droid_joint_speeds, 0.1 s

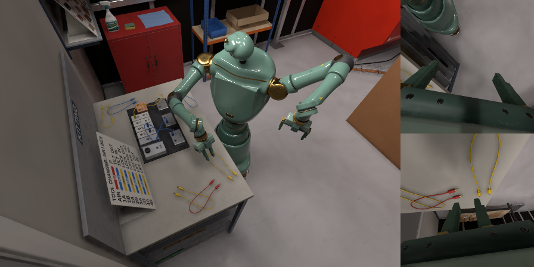R joints 80 13 -67 83 -131 87 -34, 551 62 979, 15 51 -85, -95 30 2, 28. L joints 24 137 -13 127 163 -92 43, 284 392 1118, -14 -3 -99, 1 100 -3, 110. Torso joints 304. Base. Camera 1112 326 2020, -52 -30 -80, -51 86 0

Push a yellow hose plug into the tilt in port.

[-0.48, -0.51, 0.13, -0.43, -0.13, -0.88, 0.11, 0.74, -0.01, 0.00, 0.01, 0.00, 0.00, 0.00, 0.00, 0.00, 0.000, 0.000, 0.000, 0.00]
